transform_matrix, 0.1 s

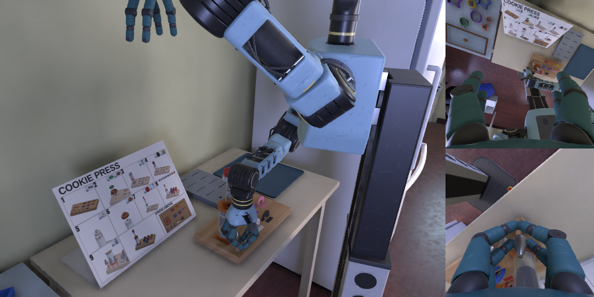R 247 113 79, 0 0 -100, 82 57 0, 0, tips 19 -9 128, 19 4 127, -19 17 131, -19 -16 131. L 449 196 664, 0 0 -100, 0 -100 0, 112, tips 19 66 131, 19 -66 131, -19 -66 131, -19 66 131. Base. Camera 70 902 745, 26 -87 -41, -95 -30 2
right matrix: -0.568 0.823 -0.001 0.247 0.823 0.568 0.003 0.113 0.003 0.000 -1.000 0.079; gripper: 0.000; thumb: 0.019 -0.009 0.128; index: 0.019 0.004 0.127; middle: -0.019 0.017 0.131; ring: -0.019 -0.016 0.131
left matrix: 1.000 0.001 -0.002 0.449 0.001 -1.000 -0.002 0.196 -0.002 0.002 -1.000 0.664; gripper: 0.112; thumb: 0.019 0.066 0.131; index: 0.019 -0.066 0.131; middle: -0.019 -0.066 0.131; ring: -0.019 0.066 0.131
base: 0.000 0.000 0.000

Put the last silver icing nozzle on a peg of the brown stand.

right matrix: -0.568 0.823 -0.002 0.247 0.823 0.568 0.002 0.111 0.003 0.000 -1.000 0.077; thumb: 0.019 -0.007 0.127; index: 0.019 0.000 0.125; middle: -0.019 0.002 0.125; ring: -0.019 0.001 0.124
